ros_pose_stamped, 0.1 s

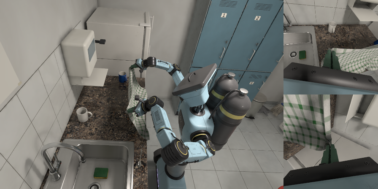R 470 -516 287, 75 -43 -51, 64 27 72, 3. L 467 22 285, 71 -30 -64, -38 -92 1, 3. Camera 453 773 1064, -5 -76 -65, -100 0 8
right_pose: {position: {x: 0.4697, y: -0.5158, z: 0.2873}, orientation: {x: 0.595, y: 0.634, z: 0.115, w: 0.480}}
right_gripper: {position: 0.0028}
left_pose: {position: {x: 0.4665, y: 0.0223, z: 0.2850}, orientation: {x: 0.889, y: -0.176, z: 0.414, w: 0.087}}
left_gripper: {position: 0.0026}

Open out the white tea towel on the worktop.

right_pose: {position: {x: 0.5046, y: -0.5152, z: 0.2575}, orientation: {x: 0.587, y: 0.638, z: 0.120, w: 0.484}}
right_gripper: {position: 0.0058}
left_pose: {position: {x: 0.5007, y: 0.0220, z: 0.2552}, orientation: {x: 0.886, y: -0.169, z: 0.423, w: 0.084}}
left_gripper: {position: 0.0000}
